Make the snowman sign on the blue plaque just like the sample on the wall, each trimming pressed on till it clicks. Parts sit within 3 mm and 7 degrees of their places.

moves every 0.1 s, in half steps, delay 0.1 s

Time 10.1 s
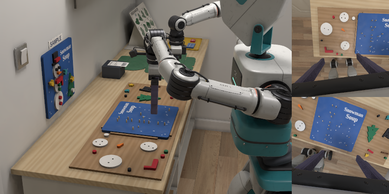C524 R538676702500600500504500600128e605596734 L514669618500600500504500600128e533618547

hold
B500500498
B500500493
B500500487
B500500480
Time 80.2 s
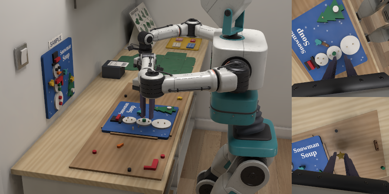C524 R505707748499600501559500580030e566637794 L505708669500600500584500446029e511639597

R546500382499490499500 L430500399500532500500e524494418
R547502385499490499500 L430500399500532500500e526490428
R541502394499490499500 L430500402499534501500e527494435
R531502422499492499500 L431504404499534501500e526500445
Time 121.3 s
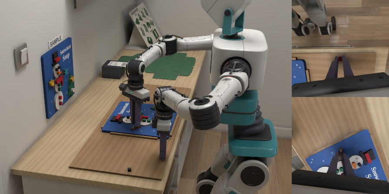C524 R495713666500600500431500572017e531642731 L523721610500600500492500400017e550640541

R539474561500472500500e510480577 L502454518
R556492590500460500500e520490603 L503448538
R565500604501454499500 L504452575
R568502606501450499500 L510462607e397490579
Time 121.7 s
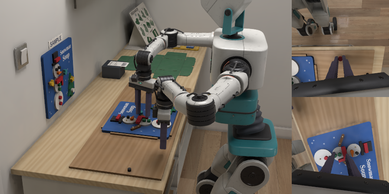C524 R504708681499600500416499554041e533638747 L523711616499600500492500400017e547638543

R571502606500450497500 L510480624e388492603
R569502608500450497500 L509494628e397496620
R569502608501450499500 L513500630501502499500e414504628
R569502608503450497500 L513500630e432504633
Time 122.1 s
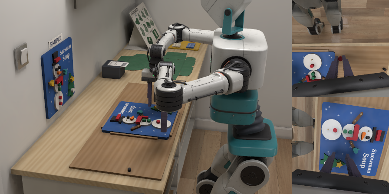C524 R518708704499600499402499520041e544638772 L525707643500600499492499400017e524636565

R571502606503450497500 L511500627e448500632
R569502608501450499500 L509502617
R569500608501452499500 L508502589
R571500606501452499500 L506504555
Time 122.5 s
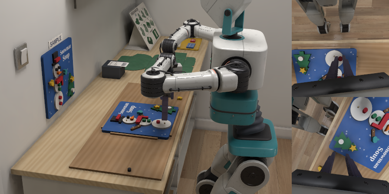C524 R533708728499600499402499482041e565638793 L527707669500600499491499400017e511637593

R568504604501452499500 L501510523
R563508597503454497500 L500514506
R547520573503466497500 L499510501
R529530546501480499500
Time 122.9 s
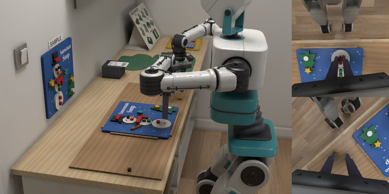C524 R545709747499600500412499453041e594637805 L527709674500600500491500400017e510638601

R514522521501490499500
hold
hold
R499518501 L501514499
